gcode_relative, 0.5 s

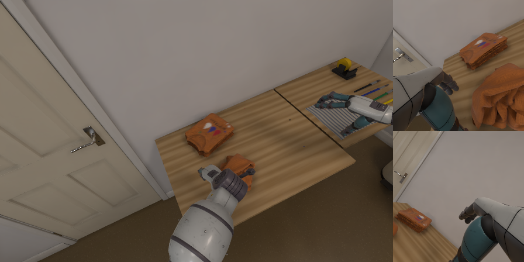R 612 -136 1103, 52 23 -82, 75 33 57, 119, tips 21 -14 152, 30 130 154, 6 130 154. L 622 355 916, 0 0 -100, -94 -33 0, 106, tips 22 5 154, 30 -120 155, 6 -121 154. Base. Camera 264 429 1734, 64 -9 -77, -32 -93 -16

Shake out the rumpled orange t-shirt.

T2 G91 G1 X3.3 Y-4.7 Z-26.0 A0.0 B0.0 C-0.2 S105.7
